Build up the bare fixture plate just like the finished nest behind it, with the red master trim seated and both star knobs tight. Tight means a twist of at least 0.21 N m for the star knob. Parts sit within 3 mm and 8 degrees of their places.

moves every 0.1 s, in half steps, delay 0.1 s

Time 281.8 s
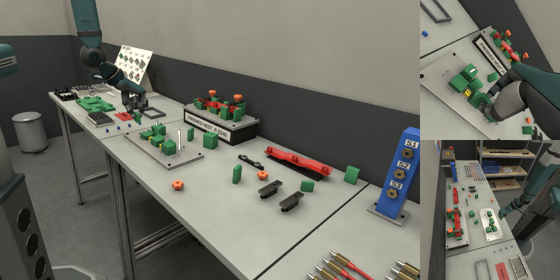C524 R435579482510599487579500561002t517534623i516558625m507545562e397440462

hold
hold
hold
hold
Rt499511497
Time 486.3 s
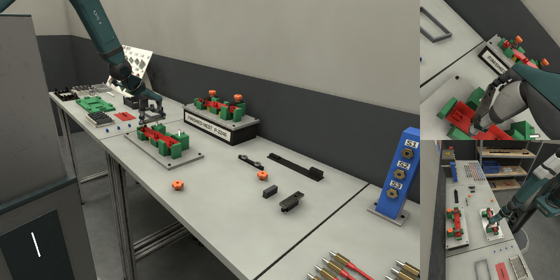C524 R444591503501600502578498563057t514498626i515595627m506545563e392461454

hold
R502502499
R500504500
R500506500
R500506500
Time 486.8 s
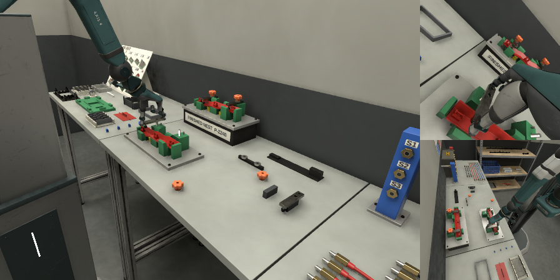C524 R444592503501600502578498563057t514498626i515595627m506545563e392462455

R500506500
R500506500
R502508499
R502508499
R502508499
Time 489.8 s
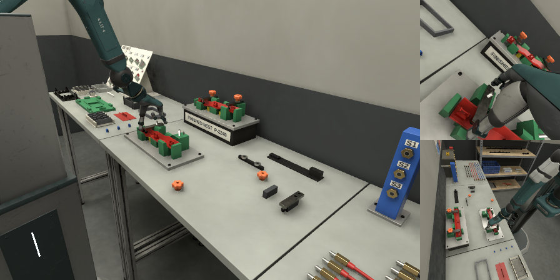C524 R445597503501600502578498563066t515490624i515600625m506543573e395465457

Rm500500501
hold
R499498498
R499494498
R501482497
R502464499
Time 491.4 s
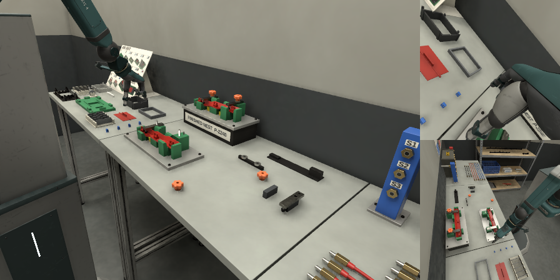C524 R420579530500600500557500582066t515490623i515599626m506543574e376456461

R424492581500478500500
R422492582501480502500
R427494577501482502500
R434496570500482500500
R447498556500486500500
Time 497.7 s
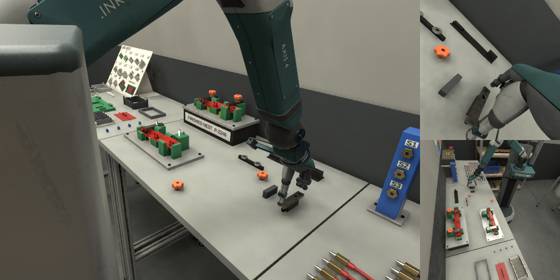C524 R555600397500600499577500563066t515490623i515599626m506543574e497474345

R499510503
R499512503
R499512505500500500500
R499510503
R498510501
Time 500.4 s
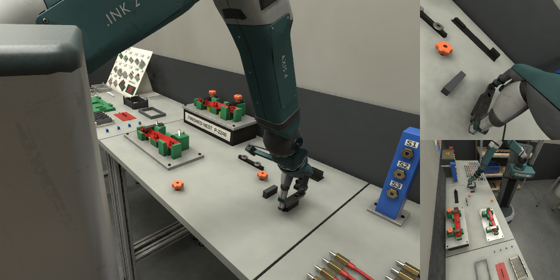C524 R555604397500600500578500563056t515499625i515596627m506545563e498477347

R496446498
R493426483500502500500
R493418465500506500500
R490428439501510502500
R484442417501514502500
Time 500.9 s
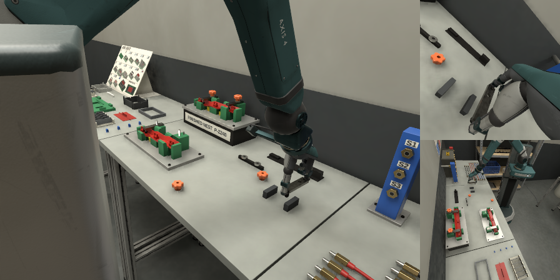C524 R553587390500600501580499560056t515499625i515596627m506545563e491463338

R482454404501516502500
R484458403500516500500
R488464410500516500500
R489468421500514500500
R494476441500512500500
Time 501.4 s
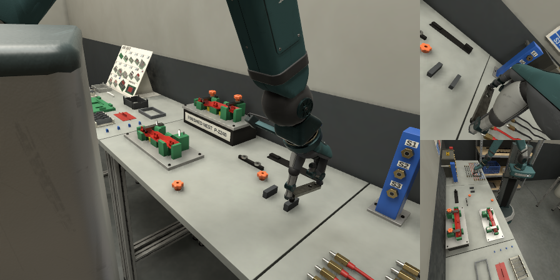C524 R549577368501600502587498549050t515503626i515592627m506545563e483452325

R498486460498508501500
R501500502500500500500t500496499i500507498m500499511
Rt500496498i500506497
R502504511i500505498
Rt500500499i500499499
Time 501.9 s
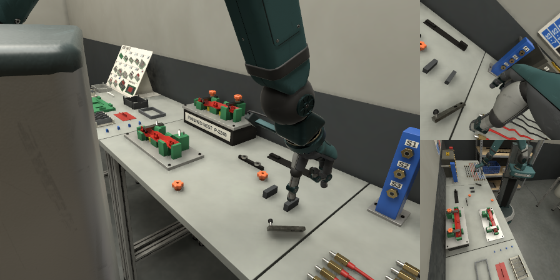C524 R549576366501600502588498547053t515502624i515596625m506544574e482450324

Rt500504500i500495500
Rt500505500
Rt500505500i500495500
Rt500504500i500495500
Rt500504500i500495500
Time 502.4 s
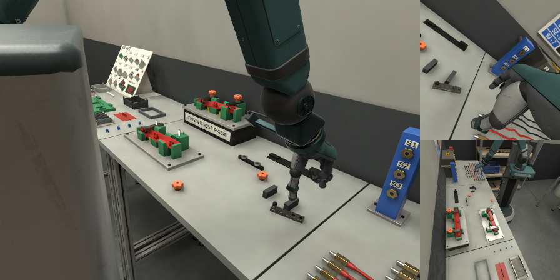C524 R549576366501600502588498547043t515507624i515588625m506544574e482450324

Rt500504500i500495500
Rt500504500i500495500
Rt500504500i500495500
Rt500504500i500495500
Ri500495500
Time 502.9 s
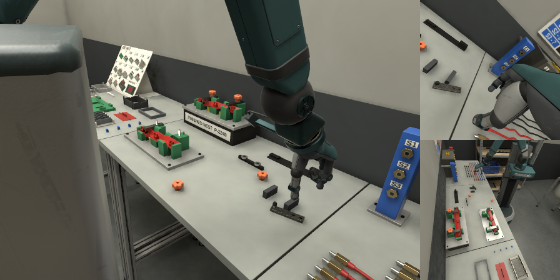C524 R549576366501600502588498547035t515513624i515581625m506544574e482450324

Rt500503500i500495500
Rt500503500i500495500
Rt500504500i500495500
Rt500504500i500495500
Rt500504500i500495500
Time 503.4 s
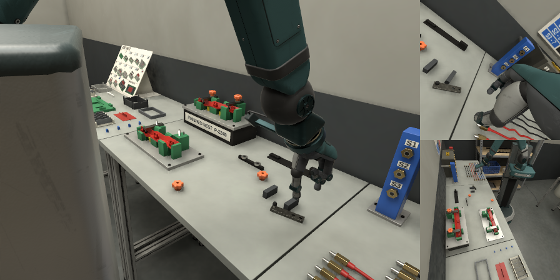C524 R549576366501600502588498547026t515517624i516574626m506544574e482450324

Rt500504500i500495500
Rt500504500i500495500
Rt500504500i500495500
Rt500504500i500495500
Rt500505500i500495500
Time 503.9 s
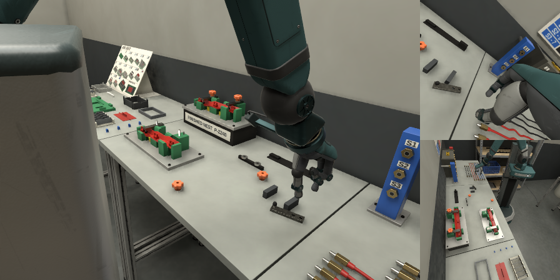C524 R549576366501600502588498547016t515524624i516566626m506544574e482450324

Rt500505500i500495500
Rt500505500i500494500
Rt500505500i500494500
Rt499505500i500494500
Rt500505500i501494500
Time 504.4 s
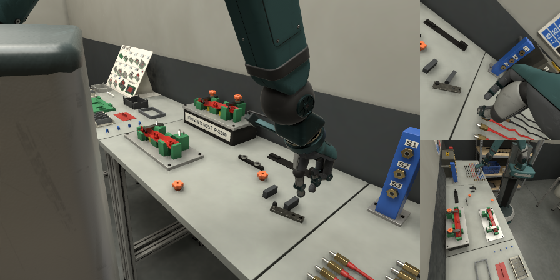C524 R549576366501600502588498547005t515530625i516558626m506544574e482450324

Rt500505500i501494500
Rt500505500i501494500
Rt500501500i500498500
R497506511500496500500t500496500i499509499
R492514530500492500500t499500500i499507500
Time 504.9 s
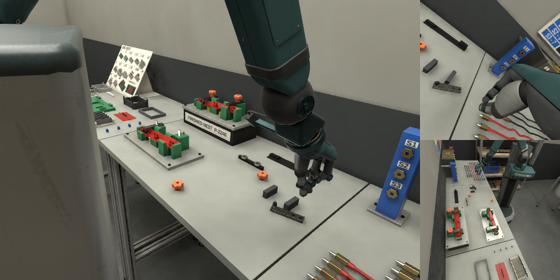C524 R548576367501600502588498548001t515533625i516555626m506544574e482451324

R487526554498488501500t500495500i499512500
R485534571498484501500t500500499i499503500
R483538579498482501500t500495500i499506500
R484538581497482499500t500499500i499501500
R484542576497482499500t500496500i500504500
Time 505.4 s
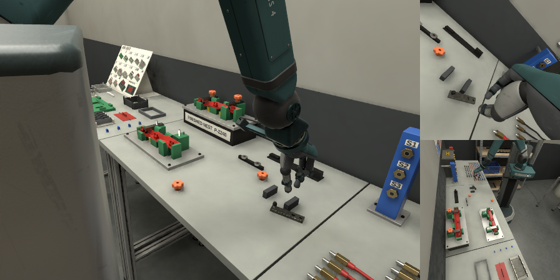C524 R545584383500600500581500559008t515530624i515563626m506544574e486457334

R484548572500484500500
R488554551500490500500
R493560527
R494550510
R496530505
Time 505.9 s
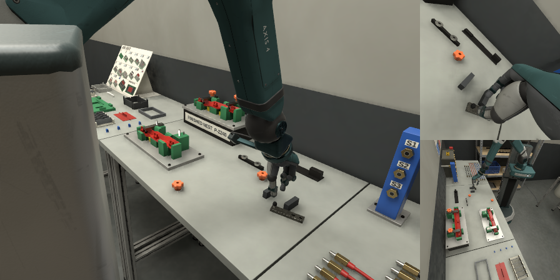C524 R543598394499600500576501565012t515528624i515566626m506544574e491468344

R497514502
R497510499
hold
hold
hold
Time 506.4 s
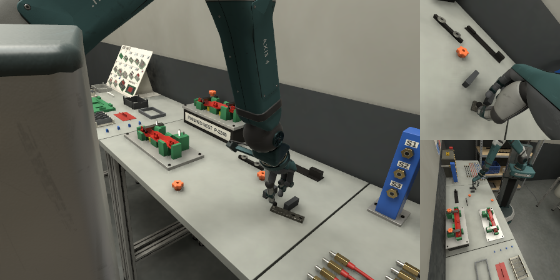C524 R542600394500600500576500565012t515528624i515566626m506544574e492469345

hold
R500504500
R501508502500498500500
R501512502
R500512500
R499512498500500500500
R501512497
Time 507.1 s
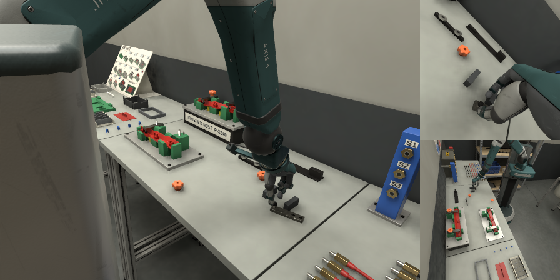C524 R542603394500600500575500566012t515528624i515566626m506544574e493471346

R502512499
R500512500
R498512501
R497510499
hold
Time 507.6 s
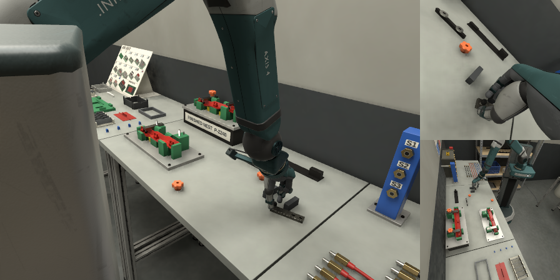C524 R542606394500600500575500566012t515528624i515566626m506544574e495473347

hold
hold
Rt500505500i500494500
hold
Rt500505500i500494500
Rt500504500i501494500
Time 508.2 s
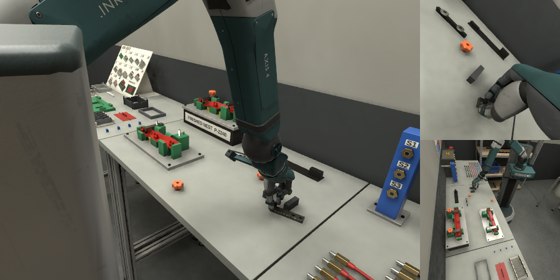C524 R542606394500600500575500566005t515532624i515560626m506544574e495474347

Rt500503500i501494500
Rt500504500i501493499
Rt500501500i500497499
Rt501505499i501494498m500500499
Rt501508497i501491497m500500497
hold
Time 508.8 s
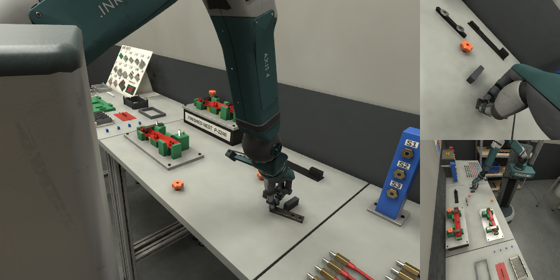C524 R542606394500600500575500566001t515534624i516556626m506544572e495473347

Rt501509497i502491497m500500497
Rm500500497
Rm500500497
Rt501508498i501491497m500500497
hold
Rm500500497
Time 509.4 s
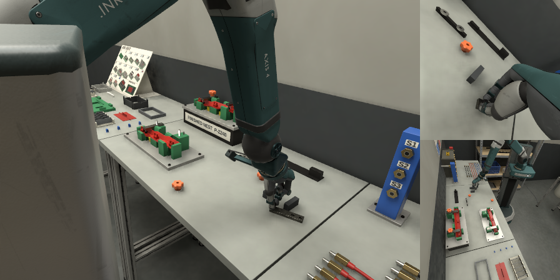C524 R542606394500600500575500566001t515534624i516555626m506544568e495474347

hold
hold
Rm500500497
hold
hold
hold
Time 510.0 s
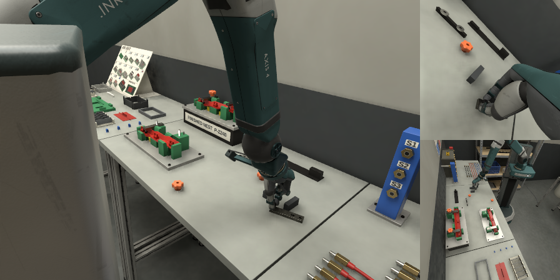C524 R542606394500600500575500566001t515534624i516555626m506544563e495474347

hold
Rt501504499i501496499m500500501
Rt500496500i500504500m500500502
Rt499495500i501504500m500500503
Rt495497500i504503500m500500503
Rt492501500i508500500
Rt490505500i509496500m500500502
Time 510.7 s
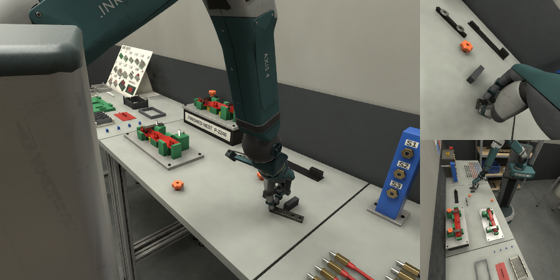C524 R542606394500600500575500566006t511530624i521559626m506544567e495473347

Rt493506500i507495500
Rt498507500i501493499m500500502
Rt505508499i497491498
Rt508509499i495490498
Rt508505499i496494498
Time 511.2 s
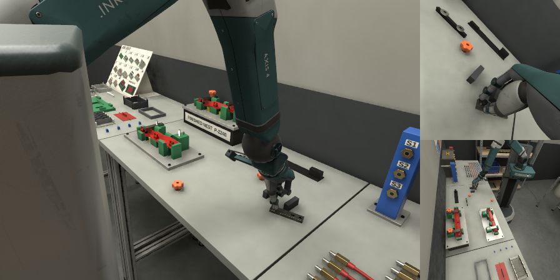C524 R542606394500600500575500566000t507538624i525551626m506544569e495474347

Rm500500501
Rt507504499i497495498
Rt507505499
Rt507506499i497495498
Rt507506498
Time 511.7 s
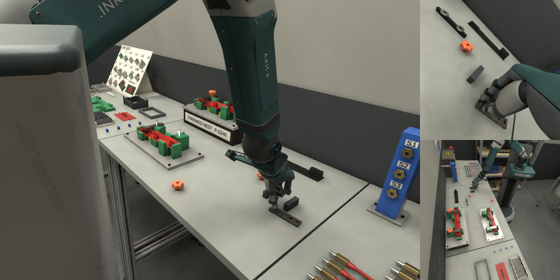C524 R542606394500600500575500566000t509536625i522552626m506544570e495473347

Rt508506498
Ri498494497
hold
Rt501499500i500501500
Rt499497500i502504500
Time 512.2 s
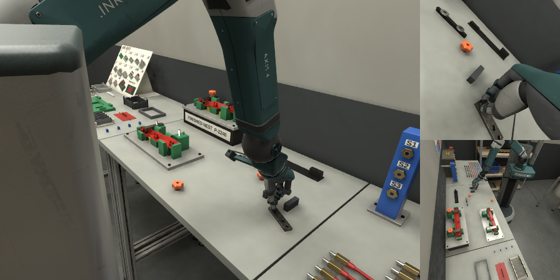C524 R542606394500600500575500566000t512534625i519554626m506544570e495474347

Rt498496500i502504500
Rt497498500i503503500
Rt495501500i504500500
Rt494503500i505497500
Rt495504500i505496500
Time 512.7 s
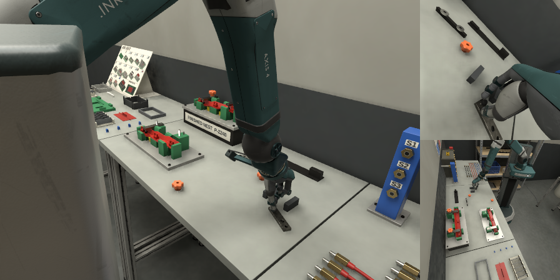C524 R542606394500600500575500566003t506532625i525557626m506544570e495474347

Rt499505499i502495499
Rt504507499i497493498
Rt507509499i494491498
Rt509506500
hold
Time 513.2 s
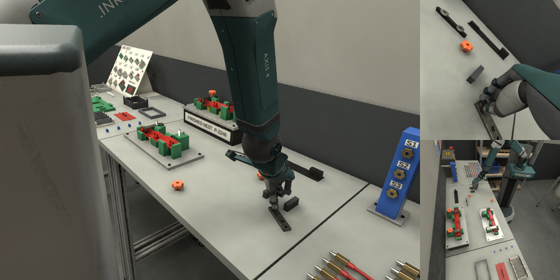C524 R542606394500600500575500566000t507539624i523551626m506544570e495473347

Ri498495498
hold
Rt506504499
hold
hold
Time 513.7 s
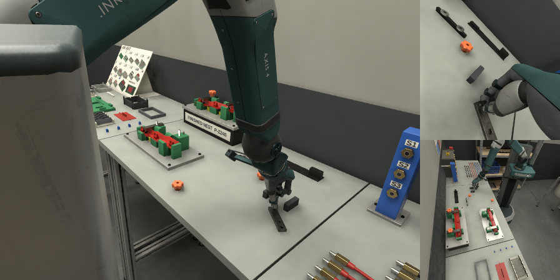C524 R542606394500600500575500566000t508538624i523551626m506544570e495473347

hold
Rt506505499
Rt505507498i499493497
Rt502504499i500496498
Rt497499500i502501500
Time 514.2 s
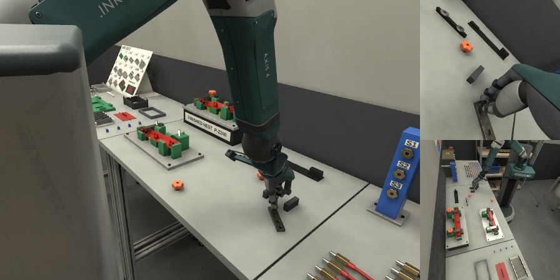C524 R542606394500600500575500566000t508538624i523551625m506544570e495473347

Rt496496500i504504500
Rt498495500i502505500
Rt502494500i498506500
Rt506495500i493506500
Rt509496500i492504500
Rt500501500i501500500
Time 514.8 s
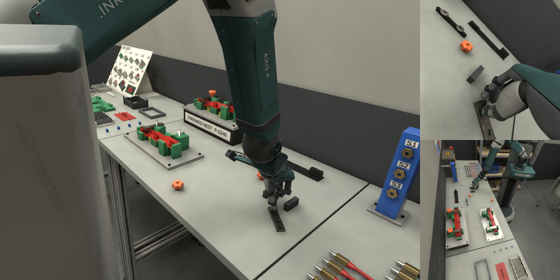C524 R542606394500600500575500566006t511531624i520559625m506544570e495474347

Rt502501500i498502500m500500503
Rt503501500i497503500m500500505
Rt504501500
Rm500500502
R500498500i498500500
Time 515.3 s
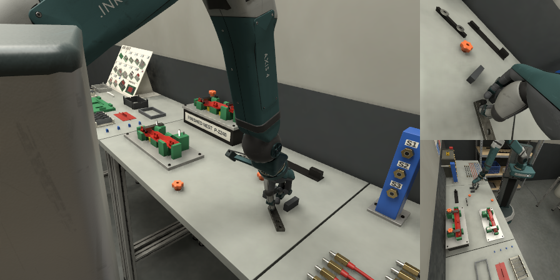C524 R542606394500600500575500566006t514531624i517562625m506544574e495473347

Rt501500500
hold
hold
Rt500505500i500495500
Ri501495500
Rt500505500i501494500
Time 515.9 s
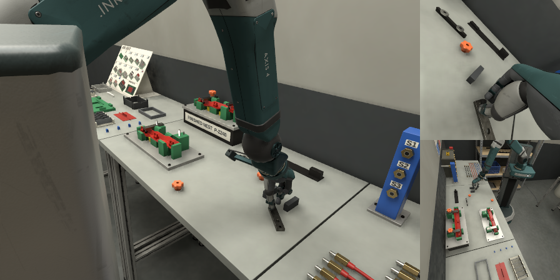C524 R542606394500600500575500566002t515534625i516559626m506544574e495473347

Ri501494500
Rt500503499i500496499
Rt501507498i501493497m500500497
Rt501508497
Rt501507498i501494498m500500497
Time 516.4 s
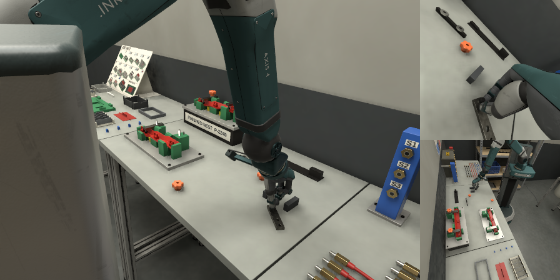C524 R542606394500600500575500566000t515539623i517552624m506544572e495473347

Rt500502500i500499500m500500497
Rm500500497
Rt500501501i500499501m500500504
Rt500503501
Rm500500504
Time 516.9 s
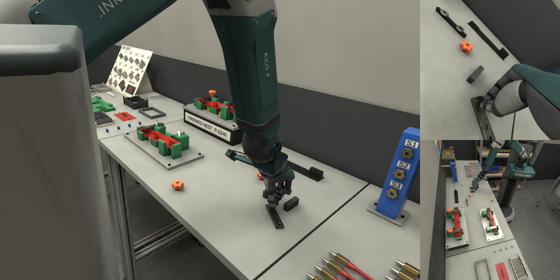C524 R542606394500600500575500566000t515540625i516553626m506544574e495473347

Rt500504499i500496499
Rt501506498i501494498m500500497
hold
Rm500500497
Rm500500497
Rt501505499i501496499
Rt500498499i500502500m500499500
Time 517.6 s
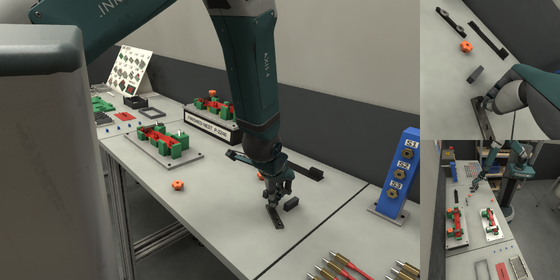C524 R542606394500600500575500566000t515541625i517552626m506544569e495473347

R498500501t500490500i499510500m500500504
Rt500486500i498517501m500500505
R495498503i498513500
R491500505500498500500
R491500508i500501499
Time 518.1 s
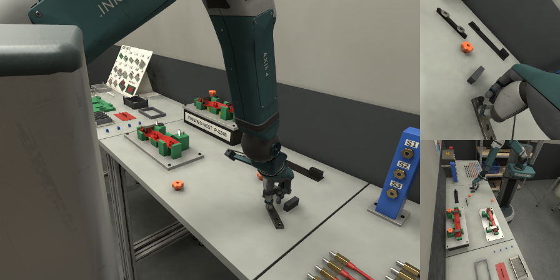C524 R541606394500600500575500566012t515527625i515566626m507544574e494473347

R492500507500498500500
R495500507
hold
hold
hold
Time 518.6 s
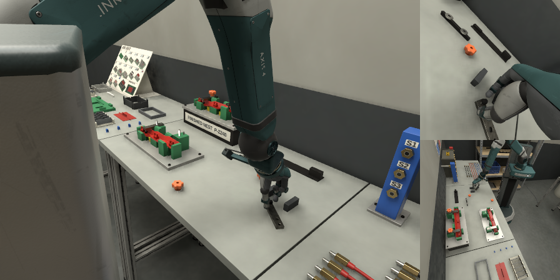C524 R540606395500600500574500567013t515527625i515566625m507544574e494473348

Rt500507500i500496500
hold
Ri500496500
Rt500506499i500495500
Rt500505500
Rt500505500i501495500
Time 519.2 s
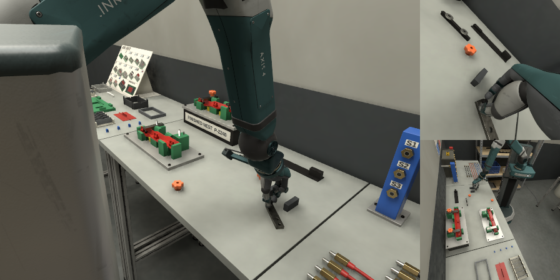C524 R540606395500600500574500567001t515536625i516560626m507544574e494473348

Rt500500499i501495500
Rt500503499i500497499m500500499
Rt501507497i501494497m500500497
Ri501495498
Rt501508498i501494498m500500497
